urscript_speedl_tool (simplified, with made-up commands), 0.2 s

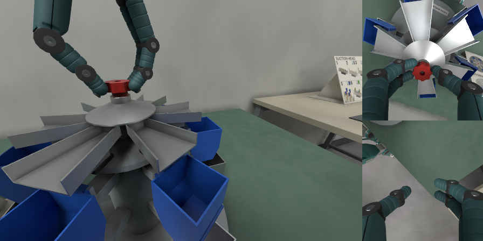R 329 -73 213, 0 100 0, 33 0 94, 38, tips 0 -28 146, 12 27 147, -12 27 147. L -81 26 173, 1 100 4, -77 3 -63, 25, tips 0 23 145, 12 -17 146, -12 -22 146. Base. Head -18 26. Camera 315, 0 44 90, 100 0 0

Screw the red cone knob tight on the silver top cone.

right: speedl(in_tool([0.000, 0.000, 0.000, 0.00, 0.00, 0.00]), a=5)
right: rq_move(178)
right: set_thumb([0.000, 0.000, 0.000])
right: set_index([0.000, 0.000, 0.000])
right: set_middle([0.000, 0.000, 0.000])
left: speedl(in_tool([0.000, 0.000, 0.000, 0.00, 0.00, 0.00]), a=5)
left: rq_move(178)
left: set_thumb([0.000, 0.028, 0.002])
left: set_index([0.000, -0.046, 0.002])
left: set_middle([0.000, -0.021, 0.002])
set_base([0.000, 0.000, 0.00])
set_head([0.00, 0.00])
